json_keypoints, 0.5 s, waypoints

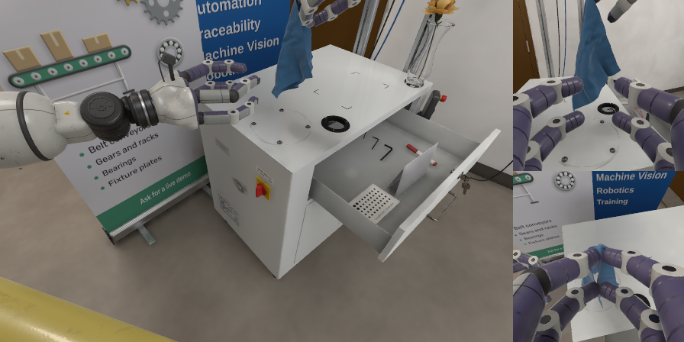R 867 105 1225, 50 51 -70, 71 -70 -1, 0, tips 29 -8 235, 29 17 235, -29 11 236, -29 -8 236. L 769 241 1055, 70 -71 -2, -71 -70 -3, 45, tips 30 36 235, 29 -35 234, -29 -35 235, -29 35 234. Camera 149 23 1401, 67 20 -71, 29 -96 0
{"right": {"points": [807.8, 44.4, 1309.9, 860.4, 112.2, 1225.4, 874.6, 98.1, 1225.3], "thumb": [29.4, -7.5, 235.0], "index": [29.5, 16.5, 235.0], "middle": [-29.5, 11.2, 235.6], "ring": [-29.5, -8.3, 235.7]}, "left": {"points": [685.6, 326.4, 1057.1, 746.1, 217.8, 1053.8, 792.8, 263.4, 1055.7], "thumb": [29.8, 35.6, 234.7], "index": [29.5, -35.3, 234.3], "middle": [-29.5, -34.9, 234.7], "ring": [-29.5, 35.1, 234.4]}}

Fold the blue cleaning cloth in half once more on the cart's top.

{"right": {"points": [799.4, 70.5, 1308.7, 865.6, 125.1, 1224.2, 876.6, 107.8, 1224.2], "thumb": [29.4, 8.4, 227.2], "index": [29.5, -6.4, 225.1], "middle": [-29.5, -11.4, 224.9], "ring": [-29.5, 15.3, 223.9]}, "left": {"points": [649.0, 261.7, 1049.1, 736.7, 173.6, 1053.3, 769.2, 230.6, 1056.3], "thumb": [29.8, 35.6, 234.8], "index": [29.5, -35.3, 234.4], "middle": [-29.5, -34.8, 234.5], "ring": [-29.5, 35.4, 235.0]}}
